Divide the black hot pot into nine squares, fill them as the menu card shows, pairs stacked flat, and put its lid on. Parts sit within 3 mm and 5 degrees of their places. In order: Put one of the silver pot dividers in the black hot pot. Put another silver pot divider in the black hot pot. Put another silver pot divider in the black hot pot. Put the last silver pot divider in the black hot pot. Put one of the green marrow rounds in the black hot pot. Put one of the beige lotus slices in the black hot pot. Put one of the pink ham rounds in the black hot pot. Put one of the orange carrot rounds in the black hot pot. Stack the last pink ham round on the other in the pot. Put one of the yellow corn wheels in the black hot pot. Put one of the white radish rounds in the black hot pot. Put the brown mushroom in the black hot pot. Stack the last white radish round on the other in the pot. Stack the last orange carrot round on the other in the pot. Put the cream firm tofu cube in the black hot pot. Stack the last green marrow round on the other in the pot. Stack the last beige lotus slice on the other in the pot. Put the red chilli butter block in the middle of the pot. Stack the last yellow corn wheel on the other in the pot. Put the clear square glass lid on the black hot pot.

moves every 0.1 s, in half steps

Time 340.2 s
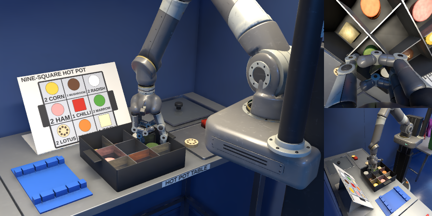C523 R490659569500600500401500514056t500434684i530474620m500513688r470474620e531507540

R504426503500512500500t500497499
R514428508500524500500t500497499e539456476
R541452523500530500500t500497499e542468490
R565478539498534501500t500497499e540482503
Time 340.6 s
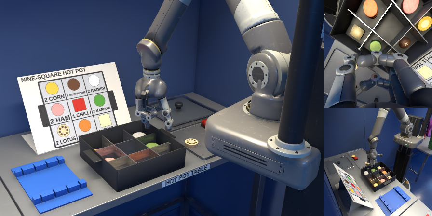C523 R496646572500600501405500532059t500431683i530474620m500513688r470474620e539497535

R578496545499536503500t500497499e541490511
R580500549501536502500t500497499
R582502548500536500500t500497499
R582502548500536500500t500497499
